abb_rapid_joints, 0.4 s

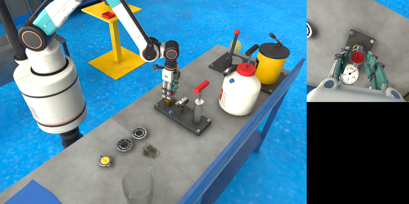R joints 51 51 151 0 90 31, 420 -477 126, 0 0 -100, 99 15 0, 54. Torso joints 305. Camera -334 -1078 939, 53 51 -68, 68 -73 -2
MoveAbsJ [50.7,51.0,150.5,-0.1,89.7,30.7], vmax, fine, tool0;
g_MoveTo 53.8;
Set_torso [305.0];

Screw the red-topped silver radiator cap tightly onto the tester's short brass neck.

MoveAbsJ [50.4,53.8,153.8,0.0,89.9,31.0], vmax, fine, tool0;
g_MoveTo 43.9;
